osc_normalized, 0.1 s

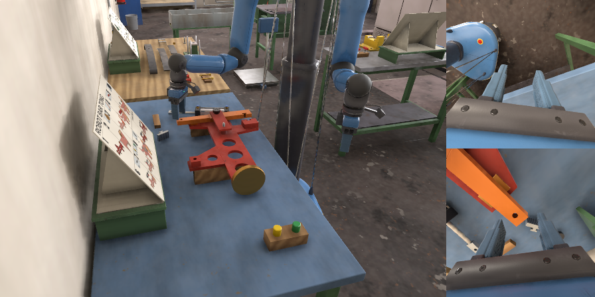R 410 -379 126, 0 -4 -100, 99 14 0, 56. L 397 309 148, 0 0 -100, 99 10 0, 46. Base. Camera 1491 351 765, -76 -36 -54, -43 90 0

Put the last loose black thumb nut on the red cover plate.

[0.111, -0.118, -0.048, -0.017, -0.007, 0.203, -0.19, 0.000, 0.000, 0.000, 0.000, 0.000, 0.000, 0.02, 0.000, 0.000, 0.000]
